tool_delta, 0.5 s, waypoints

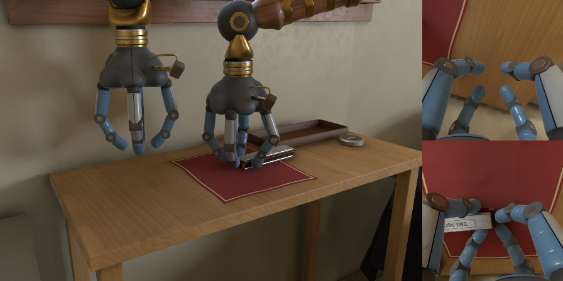R 53 276 764, 0 100 0, -96 0 29, 41, tips 0 -40 178, 18 1 173, 0 20 173, -28 2 177. L -145 213 708, 0 100 0, 15 0 -99, 44, tips 0 32 179, 32 0 179, 0 -31 179, -32 0 179. Base. Camera 1059, 0 29 96, 100 1 0

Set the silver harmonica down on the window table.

R489485468500500498532t500486501i525500504m500524504r480498501 L500500500500500500501i500500501m500500501r500500500 B500500500
